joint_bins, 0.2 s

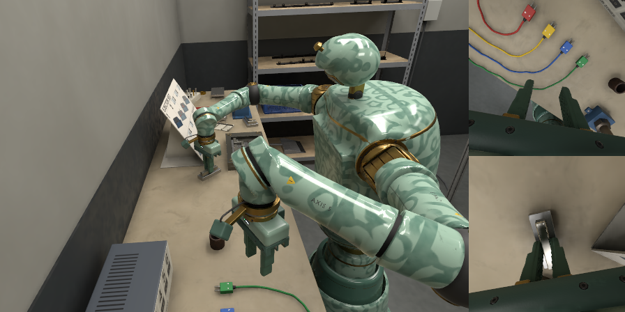R joints 94 44 -90 96 -128 105 -21, 523 -227 33, 0 0 -100, 64 -77 0, 13. L joints -33 105 62 115 153 -127 111, 398 385 210, 0 0 -100, 46 -89 0, 40. Torso joints 285. Base. Camera 445 771 662, -2 -87 -50, -100 5 -4

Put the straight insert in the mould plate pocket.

137 130 129 131 131 137 129 1 129 127 128 129 128 127 128 93 128 128 128 128
